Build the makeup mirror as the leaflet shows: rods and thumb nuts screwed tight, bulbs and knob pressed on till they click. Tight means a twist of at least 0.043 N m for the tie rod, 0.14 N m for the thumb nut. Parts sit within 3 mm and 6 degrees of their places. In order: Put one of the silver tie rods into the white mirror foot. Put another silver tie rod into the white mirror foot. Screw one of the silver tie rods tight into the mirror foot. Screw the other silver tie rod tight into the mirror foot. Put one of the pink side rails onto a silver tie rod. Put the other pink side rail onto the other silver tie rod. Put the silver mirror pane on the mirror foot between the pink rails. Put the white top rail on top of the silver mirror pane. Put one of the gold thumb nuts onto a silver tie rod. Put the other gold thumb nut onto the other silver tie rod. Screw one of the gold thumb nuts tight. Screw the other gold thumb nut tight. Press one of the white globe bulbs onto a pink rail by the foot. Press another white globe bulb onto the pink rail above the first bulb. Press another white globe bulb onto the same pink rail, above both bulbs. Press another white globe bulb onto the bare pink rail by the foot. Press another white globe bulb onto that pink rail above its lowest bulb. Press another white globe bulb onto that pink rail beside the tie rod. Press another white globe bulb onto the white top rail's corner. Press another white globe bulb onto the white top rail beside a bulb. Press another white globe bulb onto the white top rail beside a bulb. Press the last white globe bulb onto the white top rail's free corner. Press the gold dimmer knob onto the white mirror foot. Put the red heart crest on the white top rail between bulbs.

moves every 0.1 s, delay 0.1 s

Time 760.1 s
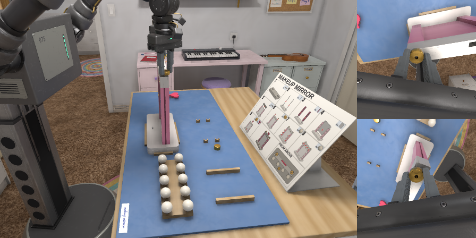C529 R489566452499600500419500442025e441491416 L483565504500600500461500408025e444480550

R503501499500561500500e494492491 L501502499500560500500
R504501499500561500500e493491492 L502502499500561501500e494494509
R503501499500560500500e494492492 L502502499500561501500
R503501499500561500500e493492491 L502502499500561500500e495495509
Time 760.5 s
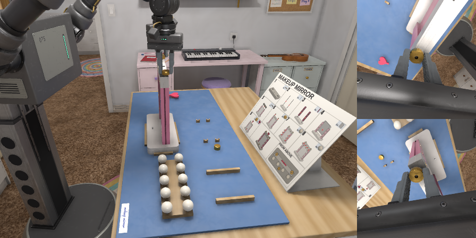C529 R489566452500600501403500524025e441491416 L483565504500600500405500470025e443480550

R503501500500562500500e493491492 L502501498500561500500e494494509
R503501500500561500500e494493491 L502501499500561501500e494495509
R502501500500559500500e494493491 L502501499500559500500
R502501499500551500500 L502501499500550500500
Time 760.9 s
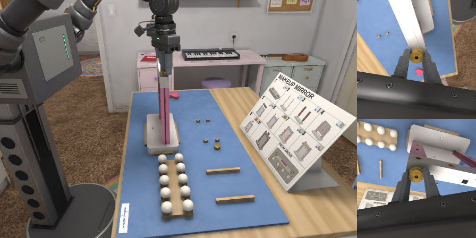C529 R489566452500600500455500589025e441491416 L483565504500600500415500553025e444480550

R502500499500539500515 L502501499500538500515
R503500499500522501500 L502501499500522500500
hold
R502501500500501500500
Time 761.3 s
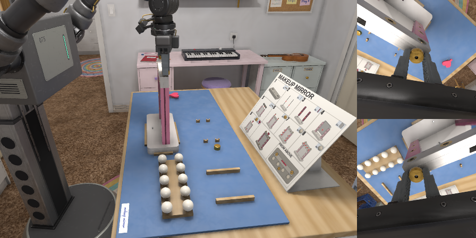C529 R489566452500600500510500599031e442493415 L483565504500600500457500590031e442478549

R502502501500498500500 L502501500500497500500
R502502501500486500500e490487494 L502501500500486501500
R503501500500472500500 L503502500500473501500
R502501501500457500500 L502502500500457500500
